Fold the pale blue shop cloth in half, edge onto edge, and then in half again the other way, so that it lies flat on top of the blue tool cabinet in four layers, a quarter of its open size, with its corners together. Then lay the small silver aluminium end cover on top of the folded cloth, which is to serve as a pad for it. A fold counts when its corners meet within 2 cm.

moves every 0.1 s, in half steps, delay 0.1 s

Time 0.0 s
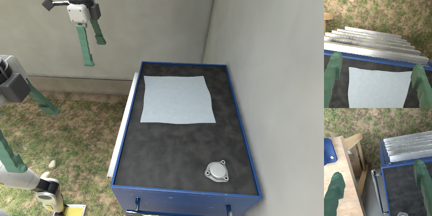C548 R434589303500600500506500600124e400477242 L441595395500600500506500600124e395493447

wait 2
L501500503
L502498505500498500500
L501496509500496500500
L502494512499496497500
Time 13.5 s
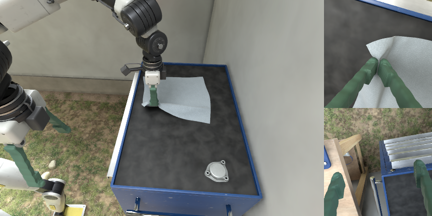C548 R434607303500600500506500600124e416509234 L491639378500600495497505600002e435542422

L503502497
hold
hold
hold
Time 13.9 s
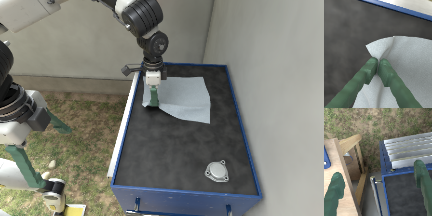C548 R434607303500600500506500600124e416509234 L491639377500600496497504600002e435542422

L500500500
hold
hold
hold
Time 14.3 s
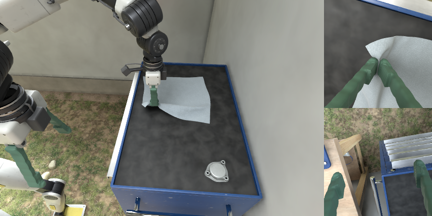C548 R434607303500600500507500600124e416509234 L491639377500600496497504600002e435542422

hold
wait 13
L497468533496500500500e481476527
L496440565492500499500e460454551
L495440582489500500500e455460558
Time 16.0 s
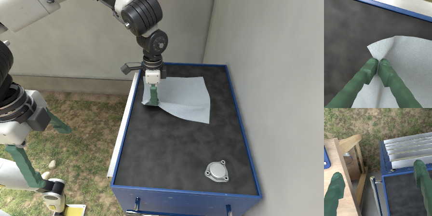C548 R434607303500600500506500600124e416508234 L491634382500600493497507600002e431537428

L491460591491500501500e459478555
L496476595491500501500e460492557
L496494595491500501500e467504549
L496510595491500501500
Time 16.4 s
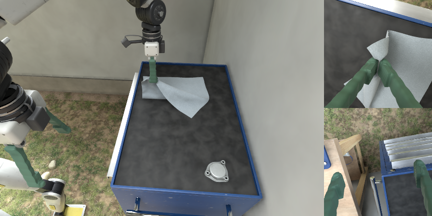C548 R434607303500600500506500600124e416508234 L490626402500599486497514599002e422535440

L495524593491500501500
L495540588492500499500
L497556578492500499500
L498572564492500499500
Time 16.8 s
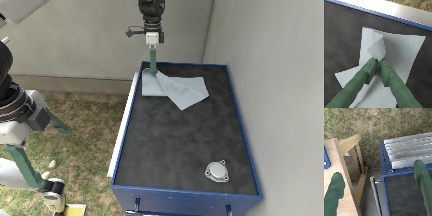C548 R434607303500600500507500600124e416508234 L489635424500597477497523597002e418542449

L499580551494500500500
L499566530
L499544514499498497513
L499520502
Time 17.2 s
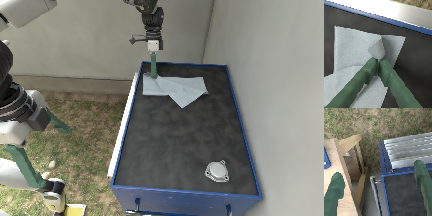C548 R434608303500600500506500600124e416508234 L489648432500597474497526596002e417551452

L499506497500500500522
L500498496502500501500
L501496496
hold
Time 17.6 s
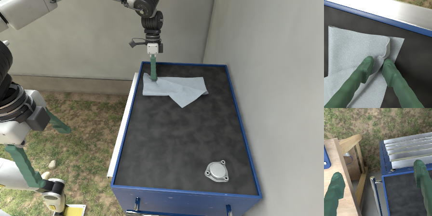C548 R434607303500600500507500600124e416508234 L488650431500597474497526597024e418551452

hold
hold
hold
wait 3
L499490502
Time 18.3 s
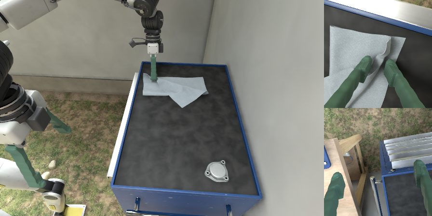C548 R434607303500600500507500600124e416508234 L489650431500597474497526597024e418551452

L499478504
L500460506
L502448505500502500500
L513450490501514496500
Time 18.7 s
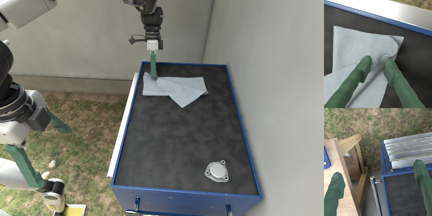C548 R434607303500600500507500600124e416508234 L489641433500597474497526597024e417547451

L521460474503526493500
L529474464505532493500
L536482458506532491500
L537488457506532491500
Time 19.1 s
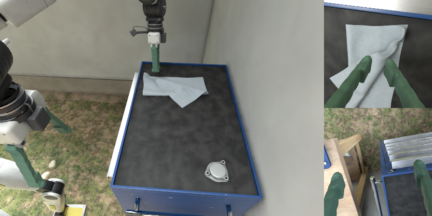C548 R434607303500600500506500600124e416508234 L494635427501597477517523596024e422542444

L536490458504532491500
L537494457504530491500
L537496455504530491500
L537496455504532491500
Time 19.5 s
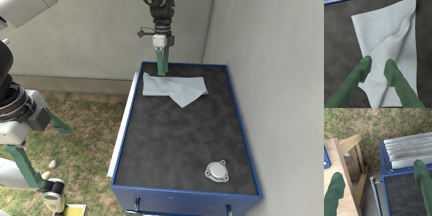C548 R434607303500600500507500600124e416508234 L503633416502598480544517588024e428541434

L537498457506532491503
L535500456506530491500
L537502457504530491500
L539502457504532491500e528516451
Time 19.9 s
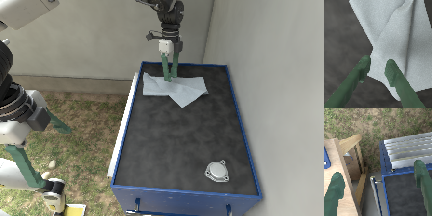C548 R434607303500600500507500600124e416508234 L511633406504598482565511575027e434541423

L537504457504532491500e526520450
L537510455504530491500e523518449
L536512458504530491500e521522448
L527520465504528491500e519524464
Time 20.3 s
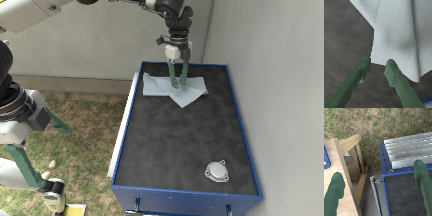C548 R434608303500600500506500600124e417508234 L519635396506599484582504557027e440546410

L520520476503522493500e509516478
L512514487501512496500
hold
hold
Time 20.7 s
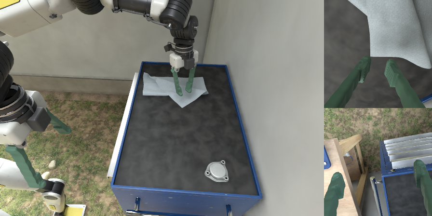C548 R434608303500600500507500600124e416508234 L522638392507599485588501548027e442548407

hold
L493526497500492500500
L486550492500484500500
L488558491500480500500
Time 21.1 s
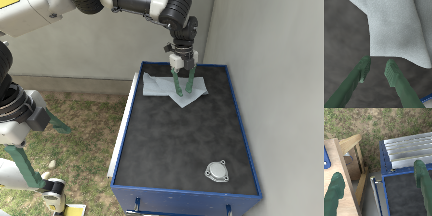C548 R434607303500600500507500600124e416508234 L521642392508599485586501551027e441550411

L495554491501482498500
L496544494500490500500
L499528497500496500493
L504512501
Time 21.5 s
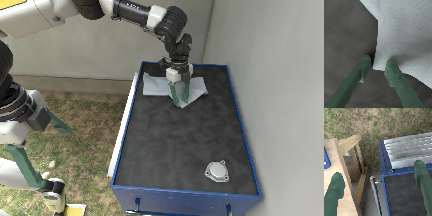C548 R434607303500600500506500600124e416508234 L520652390510599486580500560027e441556413

L503508503500500500487
L502506505
L503506503499500502494
L505506504
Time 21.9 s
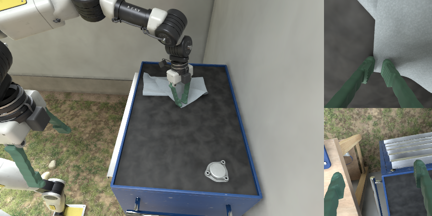C548 R434607303500600500507500600124e416508234 L520653391510599487580500561011e441556412

L505504504
L501504503500502500500
hold
hold
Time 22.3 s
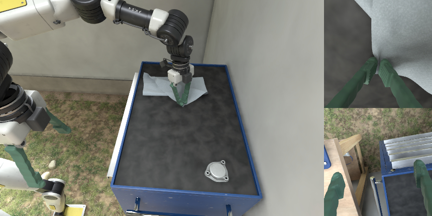C548 R434607303500600500507500600124e416508234 L521653391510599486580500560005e442557411

L502504501500500500495
hold
hold
hold
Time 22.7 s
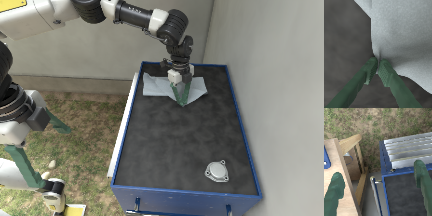C548 R434607303500600500507500600124e416508234 L521653391510599487580500560002e442557411

hold
hold
L499500502
L500490504498498499500
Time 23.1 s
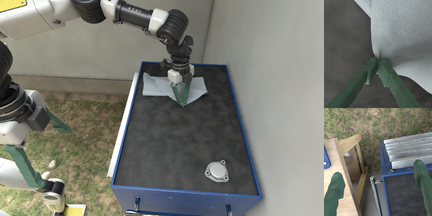C548 R434607303500600500506500600124e416508234 L521653392510599486580500561002e442557411

L505474509496494499500
L510454517493486497500
L512448524491480496500
L509466516493484497500
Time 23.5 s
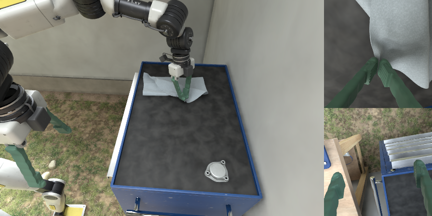C548 R434607303500600500507500600124e416508234 L523643395515597482572502569002e440553416

hold
hold
hold
hold
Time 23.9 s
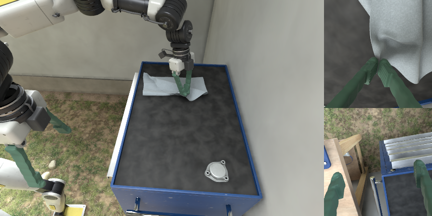C548 R434608303500600500507500600124e416508234 L524643396515597482571502570002e439553417

hold
hold
hold
hold
hold
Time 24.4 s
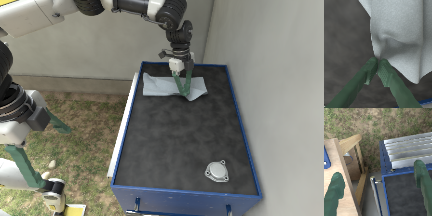C548 R434607303500600500507500600124e416508234 L524643396515597482571502570002e439553417

hold
hold
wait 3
L500496504498498499500
L510480519494488498500
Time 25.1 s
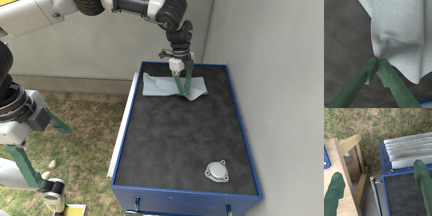C548 R434607303500600500507500600124e416508234 L524642396516597481570502571002e439553418

L520462536489476496500
L526460547487472495500
L529466552485472494500
L530474555486472492500e490498530
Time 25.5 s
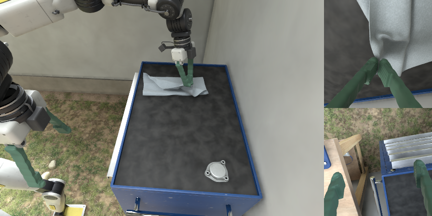C548 R434607303500600500507500600124e416508234 L530634407524594476554508584002e437552422

L530484559488470493500e490506526
L530492559488470493500e495516517
L532502560487472495500e499520508
L535506559486472492500e499526508
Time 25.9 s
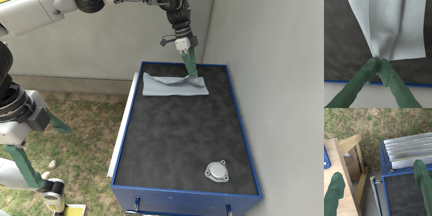C548 R434607303500600500506500600124e416508234 L536632419532591473537514592002e436554425

L531520558488472493500e501534507
L531524558488470493500e500534506
L526542549488472493500e500548504
L522548541490474494500e501548503
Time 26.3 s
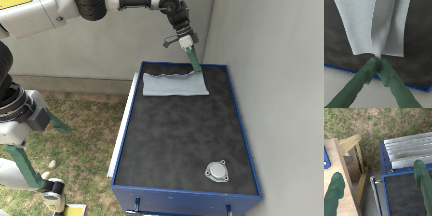C548 R434607303500600500507500600124e416508234 L542640432544586473515523596002e437563426

L520554532491480494500e501548498
L513546520495488496500
L509530510498496499513
L504514501
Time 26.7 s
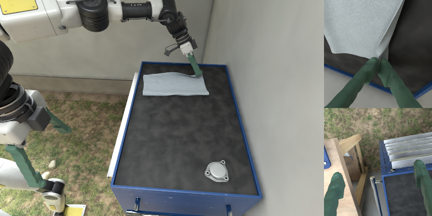C548 R434607303500600500506500600124e416508234 L545648436547584473509526596003e438572423

L501504496501500498522
L499498497
L498496499500500500500
hold
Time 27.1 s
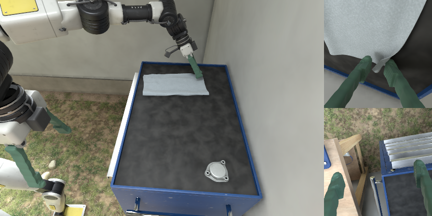C548 R434607303500600500507500600124e416508234 L544648435548584473509526596024e438572424

L501500498
hold
hold
hold
L499490502
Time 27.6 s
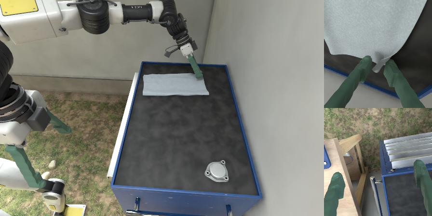C548 R434607303500600500507500600124e416508234 L545648435548584473509526596024e438572423

L499478502
L496460505
L490450509
L488462504e486470531
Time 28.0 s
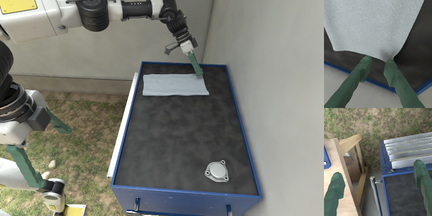C548 R434607303500600500507500600124e416508234 L544640436548584473508526596024e437567426

L487480495
L485488490
L485488490499500502504
L482488491
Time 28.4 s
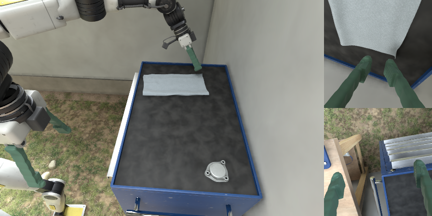C548 R434608303500600500507500600124e417508234 L541637435547584473508526596024e432563435

L482490491500500500506
L483490489500502500500
L483490489502506501500
L483492489506516502500
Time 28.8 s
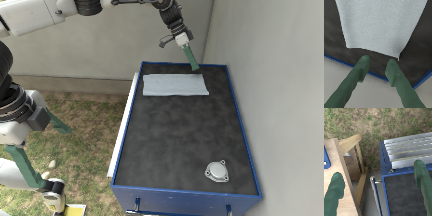C548 R434607303500600500507500600124e417508234 L537634432547584473510525596030e427562442

L481494488509528504505
L481494488513532505500
L481492488514534503500
L478494489514534503500
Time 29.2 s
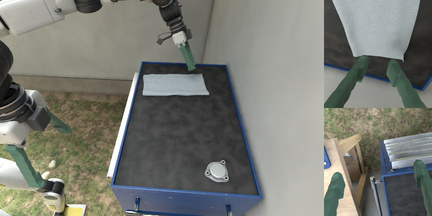C548 R434607303500600500506500600124e417508234 L533633430538588471532517593035e430558437

L478496489513532505504
L480496490513532505500
L481494488513534505503
L481494488515534506500
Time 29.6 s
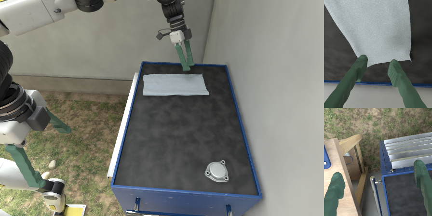C548 R434607303500600500507500600124e417508234 L528632428528592471554510583042e435554429

L480494490516532504500
L480496490514532503500
L480496492513532505505
L480494492513532505500
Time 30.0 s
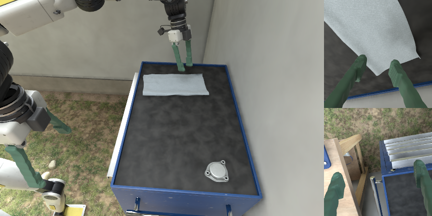C548 R434607303500600500507500600124e416508234 L524630426520595475571504570044e437551422

L478498489513534505500
L479498487514534503500
L478498489514532503503
L480498492513532505500
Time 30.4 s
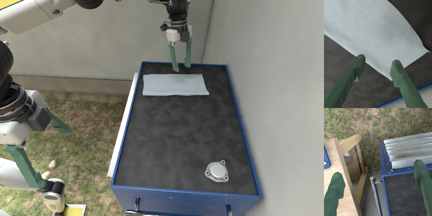C548 R434607303500600500507500600124e416508234 L519630423510598482588499547050e438547419

L480498490513534505500
L480500490514532503500
L480500490514532503500
L480504492513534505500
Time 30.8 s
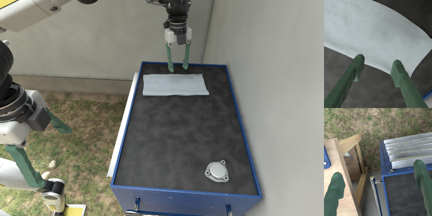C548 R434608303500600500507500600124e417508234 L516629421505599489597498526050e437542416

L482506491513532505500e507494483
L488510493513528505500
L493512495509524504500
L496508499506514502500
